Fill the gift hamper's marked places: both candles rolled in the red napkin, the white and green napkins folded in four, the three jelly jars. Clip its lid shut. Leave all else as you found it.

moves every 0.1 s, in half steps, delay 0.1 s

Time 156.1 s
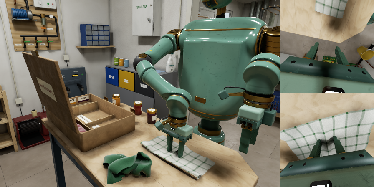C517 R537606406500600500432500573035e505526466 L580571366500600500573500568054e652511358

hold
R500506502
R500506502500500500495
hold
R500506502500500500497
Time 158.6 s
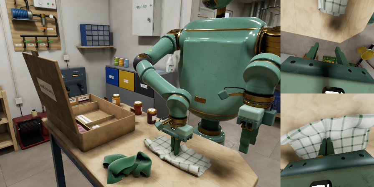C517 R537606406500600499432500573002e505526466 L580571366500600500573500568054e652511358

hold
R500506502
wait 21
R500504502
hold
R500506502
hold
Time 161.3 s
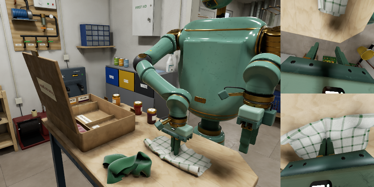C517 R537606406500600499432501573002e505526466 L580571366500600500573500568054e652511358

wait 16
R500504502
hold
R500506502
hold
hold
hold
hold
hold
hold
hold
hold
hold
R500500502
R500496502
R495494497
R490492492
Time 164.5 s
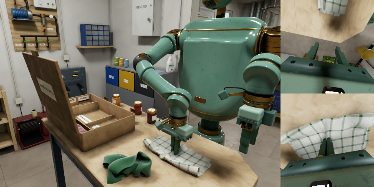C517 R537605406500600499432500573002e505526466 L580571366500600500573500568054e652511358

R490496490
R490498490
R494502493
R497504497
